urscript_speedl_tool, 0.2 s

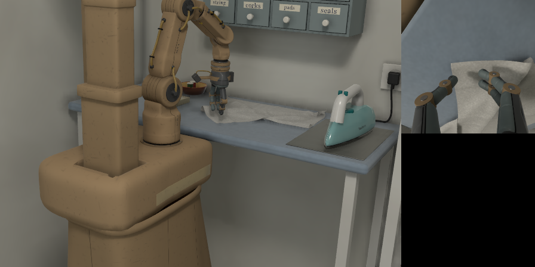R 70 431 1657, 0 100 3, -32 -2 95, 32, tips 0 -24 122, 10 23 123, -10 23 123. Camera 472, 1 30 95, 100 -3 0

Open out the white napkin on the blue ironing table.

speedl(in_tool([-0.002, -0.002, 0.017, 0.01, 0.02, -0.02]), a=5)
rq_move(178)
set_thumb([0.000, 0.000, 0.000])
set_index([0.000, 0.000, 0.000])
set_middle([0.000, 0.000, 0.000])
